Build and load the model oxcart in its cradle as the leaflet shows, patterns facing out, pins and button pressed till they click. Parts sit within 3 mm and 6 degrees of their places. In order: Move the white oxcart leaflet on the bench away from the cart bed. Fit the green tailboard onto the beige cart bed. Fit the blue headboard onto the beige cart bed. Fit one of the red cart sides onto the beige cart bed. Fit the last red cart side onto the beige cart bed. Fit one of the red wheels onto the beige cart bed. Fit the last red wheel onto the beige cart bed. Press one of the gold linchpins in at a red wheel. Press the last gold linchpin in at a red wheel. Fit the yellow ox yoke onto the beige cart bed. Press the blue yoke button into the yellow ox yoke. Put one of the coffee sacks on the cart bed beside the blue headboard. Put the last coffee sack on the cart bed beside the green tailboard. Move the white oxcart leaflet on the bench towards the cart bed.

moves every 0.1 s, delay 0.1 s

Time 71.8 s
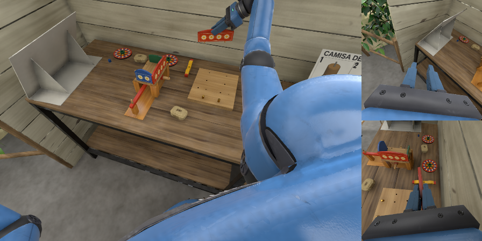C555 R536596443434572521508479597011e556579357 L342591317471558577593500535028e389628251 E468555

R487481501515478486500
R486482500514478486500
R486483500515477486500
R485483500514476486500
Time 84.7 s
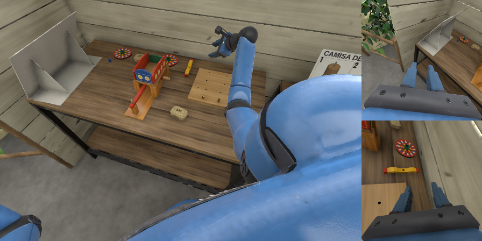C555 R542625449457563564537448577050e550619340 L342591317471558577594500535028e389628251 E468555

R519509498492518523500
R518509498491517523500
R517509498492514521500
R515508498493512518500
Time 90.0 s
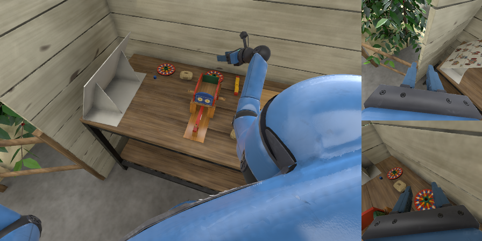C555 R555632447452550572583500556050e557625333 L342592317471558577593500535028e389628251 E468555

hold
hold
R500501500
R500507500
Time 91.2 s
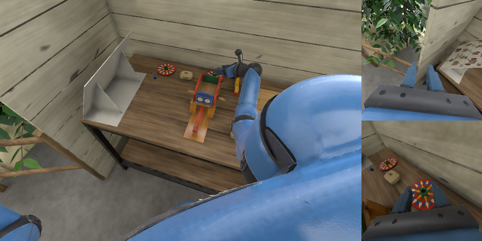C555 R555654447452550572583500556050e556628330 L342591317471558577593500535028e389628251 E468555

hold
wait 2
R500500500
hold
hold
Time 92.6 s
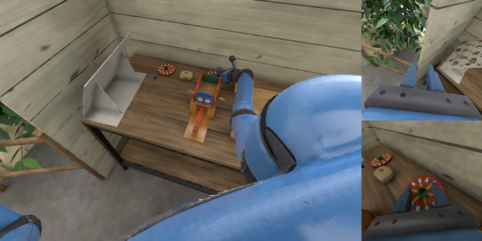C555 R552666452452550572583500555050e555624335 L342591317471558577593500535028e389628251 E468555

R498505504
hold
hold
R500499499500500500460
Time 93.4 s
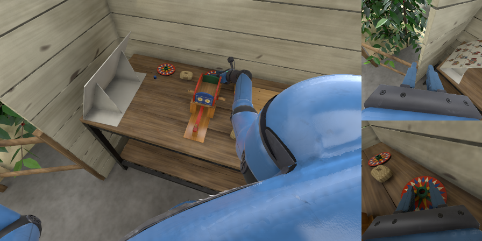C555 R551667454452550572583500555032e555622337 L342591317471558577593500535028e389628251 E468555

hold
hold
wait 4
R500494500
R500487500
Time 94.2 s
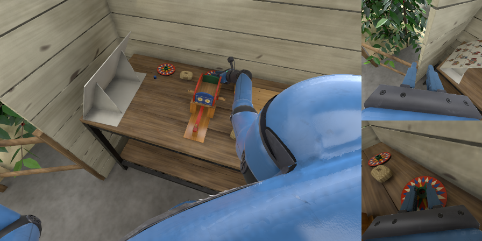C555 R551667454452550572583500555027e555622337 L341591317471558577593500535028e389628251 E468555

R500483501500500497500
R498480502499500494500
R495473504497501489500
R491465504496501484500
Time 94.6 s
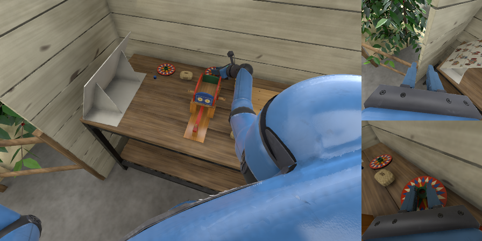C555 R550659455456555571583495555027e554623336 L341591317471558577593500535028e389628251 E468555

R483457501495501479500
R476455496494502476500
R469459488494502476500
R463467481494502476500
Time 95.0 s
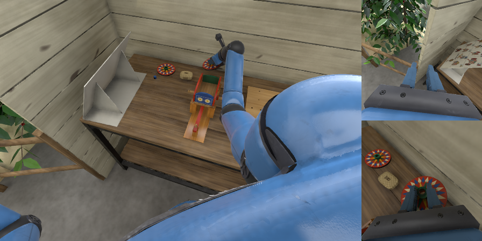C555 R542641454478571567579473554027e545622339 L341591317471558577593500536028e389628251 E468555

R459477474493502475500
R457487469493502475500
R458498465493502475500
R460507462493501475500
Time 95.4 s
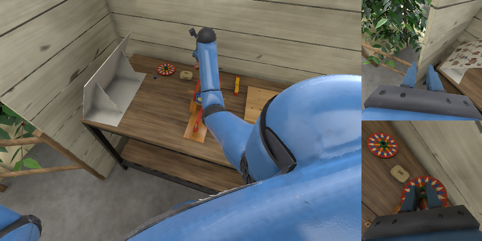C555 R524632443509580559567451556027e529623339 L342591317471558577593500536028e389628251 E468555

R462515461493501475500
R466523460493502475500
R472530461493502475500
R477535463493501476500
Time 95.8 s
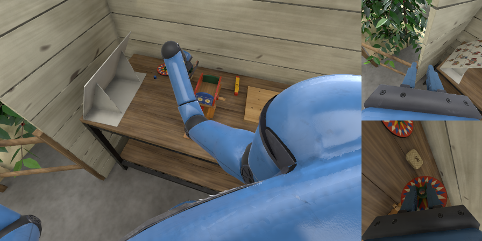C555 R508639426540577550547436560027e512628331 L342591317471558577593500536028e389628251 E468555

R484536468494501478500
R490533475495501481500
R495526483496501486500
R499518488497501491500
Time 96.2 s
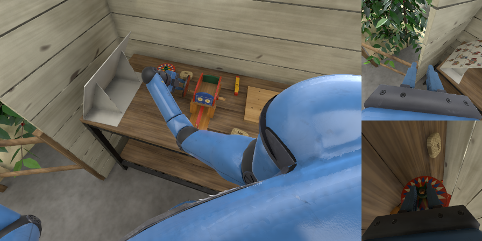C555 R502654413564564543527429566027e505633321 L342591317471558577593500536028e389628251 E468555

R500509494
hold
R500500500500500500500
hold
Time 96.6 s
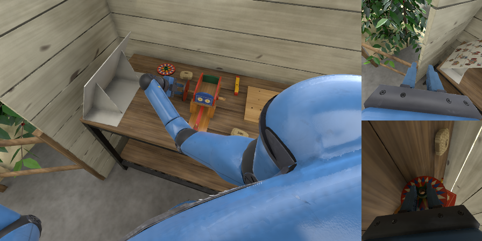C555 R501658411567561541524429567027e503633320 L342591317471558577593500535028e389628251 E468555

hold
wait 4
R501499499
R503499498
R505499498
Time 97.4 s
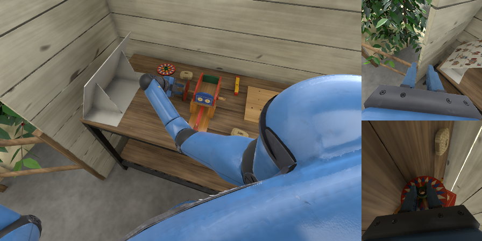C555 R502658411567561541524429567027e504633320 L342591317471558577593500535028e389628251 E468555

R506499498
R506499498
R505499498
R505499498
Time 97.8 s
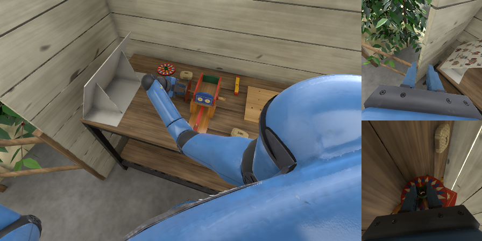C555 R504657410567561541524429567027e505635319 L342591317471558577593500535028e389628251 E468555

R505500498
R505500498
R505499498
R506499498
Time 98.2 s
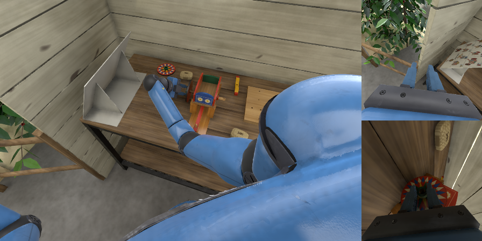C555 R506657409567561541524429567027e506636318 L342591317471558577593500535028e389628251 E468555

R506500498
R505500498
R505500498
R505500498
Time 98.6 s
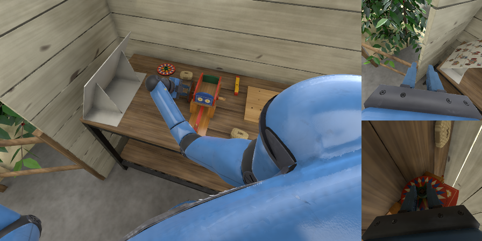C555 R508657408567561541523429567027e508637316 L342591317471558577593500535028e389628251 E468555

R505500498
R506500498
R506500498
R505500498
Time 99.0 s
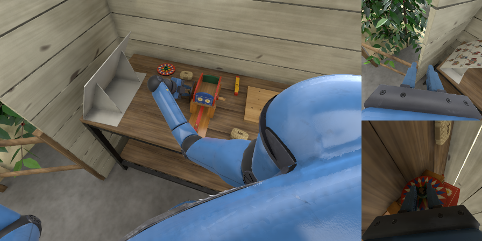C555 R511657408567561541523429567027e509638315 L342591317471558577593500535028e389628251 E468555

R505500498
R504500499
R502500499
R502500499
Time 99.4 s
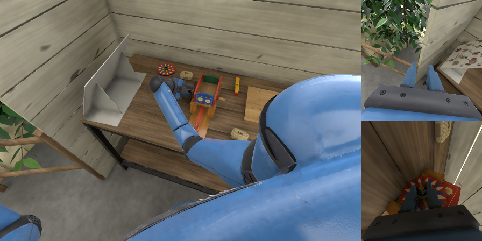C555 R512657407567561541523429567027e510639314 L342592317471558577593500535028e389628251 E468555

hold
hold
R501500500
R500500500500500500515
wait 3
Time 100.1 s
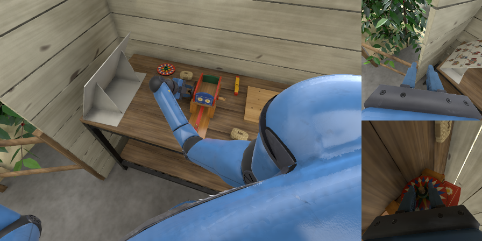C555 R512657407567561541523429567040e510639314 L342591317471558577593500535028e389628251 E468555

hold
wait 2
R493496498 L505505497
R486492497 L510511494500500500522
R483488496 L515518490
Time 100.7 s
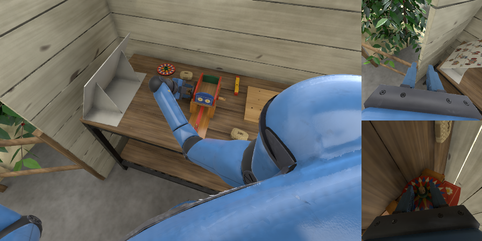C555 R511657407567561541523429567042e509639314 L342592316471558577593500535028e390629251 E468555

R483486495501500503500 L520524486
R486485495502499511500 L526531483
R492483497502498518500 L529534481
R495480497503498523500 L528531482
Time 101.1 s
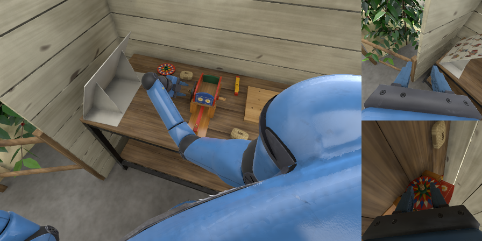C555 R504651405562565543528430566042e507638315 L351603311471558576593500536050e401639244 E468555

R495477497504497527500 L524526485
R494475498504497528500 L517520489
R492473498504497528500 L511514493
R492473498504497528500 L506508497
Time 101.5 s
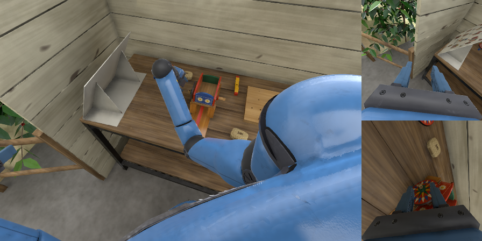C555 R501641404531581550551441563042e512639316 L361615304471557577593500536050e414648234 E468555

R493472497504497528500
R493472497504497529500
R493471497504497529500
R493471497504497528500
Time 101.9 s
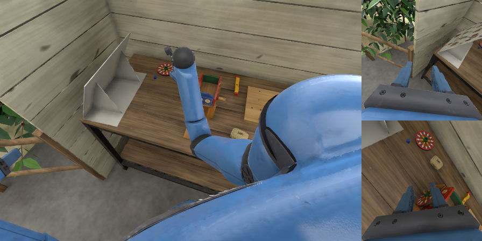C555 R497629403493582557569463562042e519639318 L363617303471557577593500535050e417649232 E468555

R493471497504497527500
R494473497504497525500
R495477498504497521500
R497482498503498516500
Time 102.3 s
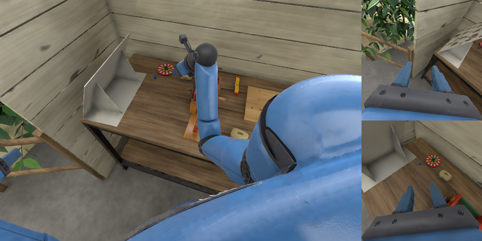C555 R494616401459568561576489564042e526640318 L363617303471558577594500535050e417649232 E468555

R498488499501499511500
R498494500501499506500
hold
R500500500500500500500
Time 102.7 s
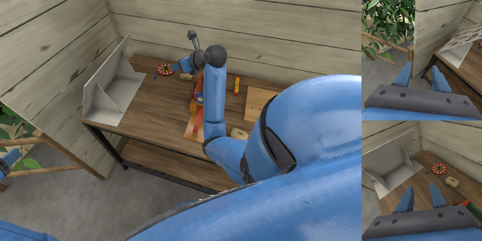C555 R493610401447557562576500565042e529641317 L363617303471558577593500535050e417649232 E468555

hold
B500500499
B500499492
B500497478
B500495463
